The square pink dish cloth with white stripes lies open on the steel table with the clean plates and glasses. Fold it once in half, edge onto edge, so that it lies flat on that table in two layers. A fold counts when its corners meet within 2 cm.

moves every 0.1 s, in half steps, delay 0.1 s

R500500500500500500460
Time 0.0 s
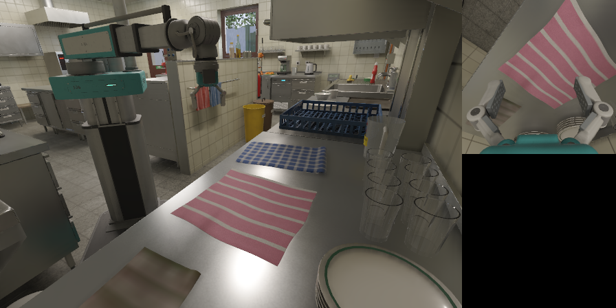C524 R480534413500600499597501526070e460485427

R506500487500494500460
R514500467500484500460
R522500449500474500462
R527500439500468500500
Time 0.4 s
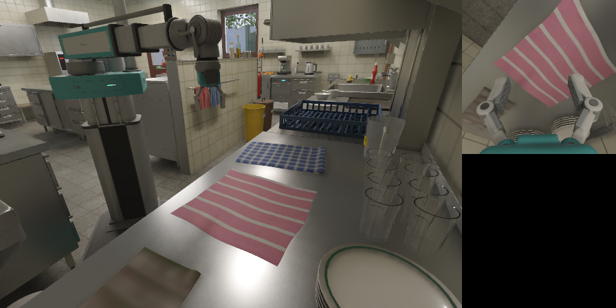C524 R482534408500600499594501533055e462485424

R528500437500466500500
R529500434500466500500
R528500432500466500500
R530500431500466500500
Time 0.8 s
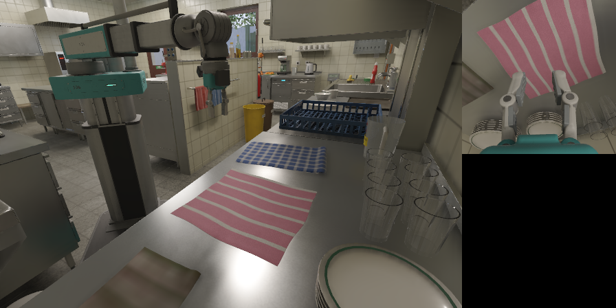C524 R488534393500600500583500556028e469485411

R531500433500464500500
R529500434499464498500
R528500432499466498500
R528500432498466501500
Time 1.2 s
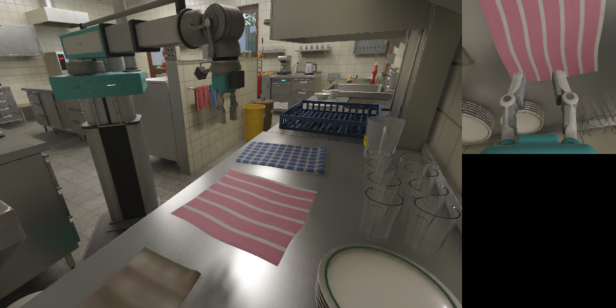C524 R495534379500600500564500576028e476485397

R530500431498466501500
R531500433500466500500
R529500434500464500500
R528500432500464500500
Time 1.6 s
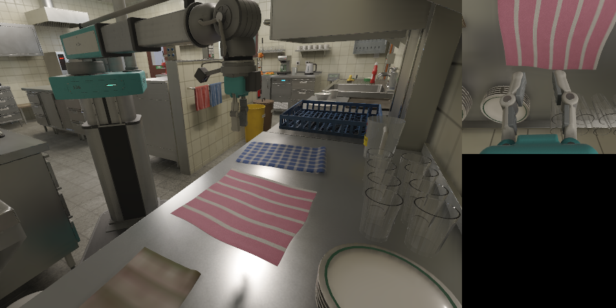C524 R502534364500600500542500591028e483485383

R528500432499466498500
R529500434499466498500
R529500434500466500500
R530500431500464500500
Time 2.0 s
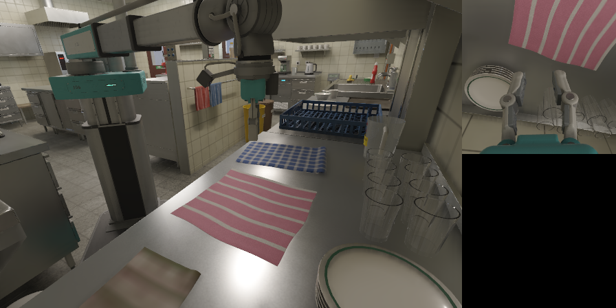C524 R508534349500600500517500599028e490485368

R528500432500466500500
R527500439498468501500
R525498446497472499500
R521500454499476498500
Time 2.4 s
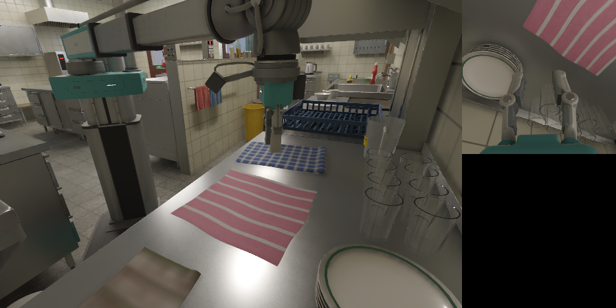C524 R514534335500600500491500600028e497485354

R514500469500484500500
R504500488
hold
hold
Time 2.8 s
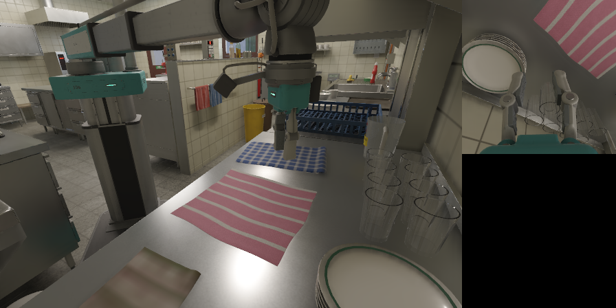C524 R517534329500600500482500598028e500485347

R500500500
R500502500
R500512500e500512500
R500524500e500524500
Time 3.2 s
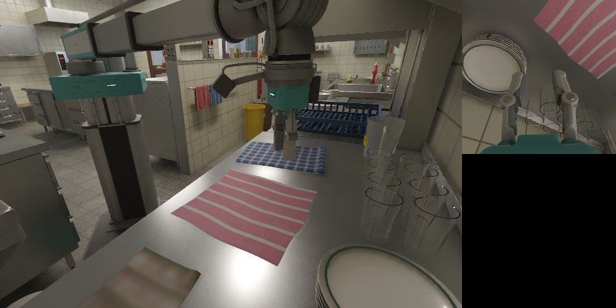C524 R516534329500600500482500598028e500485348

R500536500e500536500
R500544500e500540500
R500554500e500544500
R500556500e500544500
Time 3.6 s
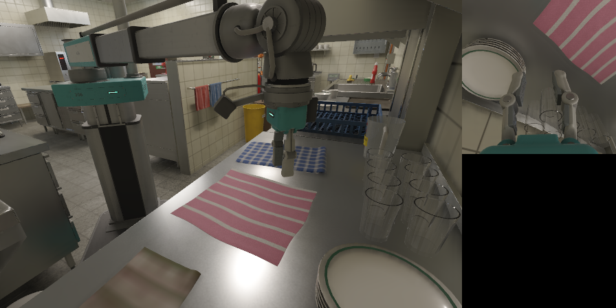C524 R517544329500600500482500598028e500495347

R500558500e500544500
R500556500e500544500
R500558500e500544500
R500556500e500544500
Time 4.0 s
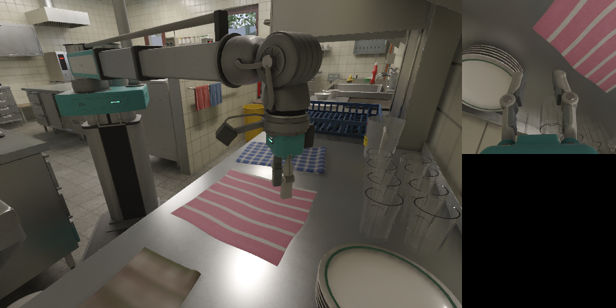C524 R517553329500600500482500598028e500503347

R500554500e498544501
R500556500e498544501
R501558502e498544501
R501556502e498544501
